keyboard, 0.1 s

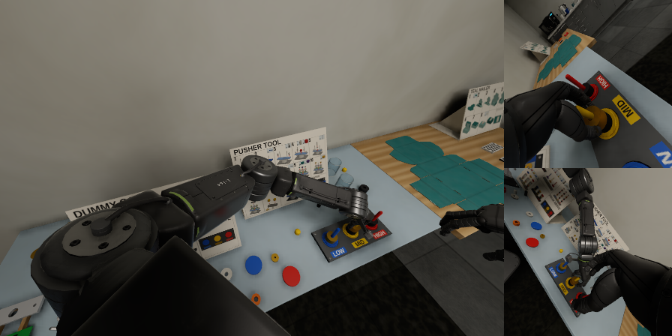R 426 342 125, 0 100 0, -64 0 77, 52, tips 13 7 105, 20 71 105, 5 72 105, -8 34 55, -18 33 50. L 382 593 279, 0 100 0, -94 0 -34, 31, tips 12 -15 105, 20 -59 106, 5 -58 105, -9 -36 47, -18 -35 43. Base. Head 35 46. Camera 656, 0 72 69, 100 0 0

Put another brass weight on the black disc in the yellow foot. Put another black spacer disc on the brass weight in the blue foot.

L> d1 r1 x1 thumb -1 15 2 index 0 -9 1 middle 0 -7 2
